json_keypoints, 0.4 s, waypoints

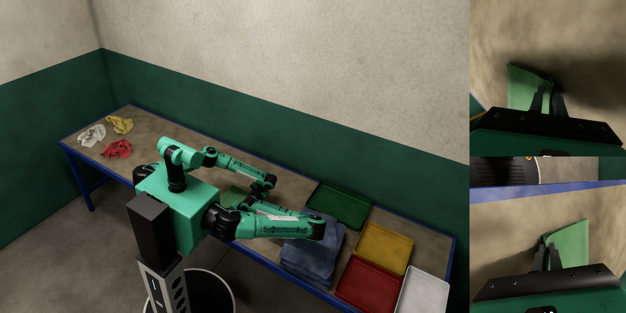R 363 -72 31, 0 53 -85, 1 85 53, 9. L 575 -74 32, 0 54 -84, -1 -84 -54, 18. Base. Camera -639 -777 1470, 64 44 -63, 56 -83 0
{"right": {"points": [362.6, -136.6, 132.6, 362.6, -84.8, 23.4, 363.0, -60.2, 38.9]}, "left": {"points": [575.2, -138.8, 132.7, 575.3, -90.0, 21.4, 575.5, -57.9, 42.1]}, "base": [0.0, 0.0, 0.000]}

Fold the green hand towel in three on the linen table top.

{"right": {"points": [362.9, -137.2, 137.7, 362.7, -96.5, 23.3, 363.2, -63.6, 41.1]}, "left": {"points": [574.6, -139.4, 137.1, 574.8, -97.4, 23.2, 575.0, -64.9, 41.2]}, "base": [0.1, -0.2, 0.000]}
